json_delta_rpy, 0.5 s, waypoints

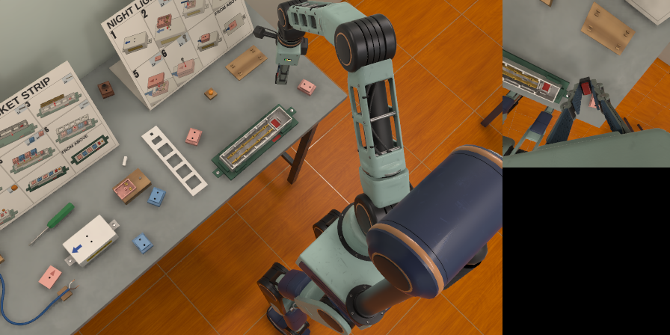R 511 -208 88, 0 0 -100, 69 -72 0, 23. Base. Camera 26 489 1467, 23 -29 -93, -69 -72 6

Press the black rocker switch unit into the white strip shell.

{"arm": {"position": {"x": -52.5, "y": 63.4, "z": 1.1}, "rotation": {"roll": 0.2, "pitch": 0.3, "yaw": -30.4}, "grip": 0.10}, "base": {"forward": 0.1, "left": 0.0, "turn_left": 0.0}}
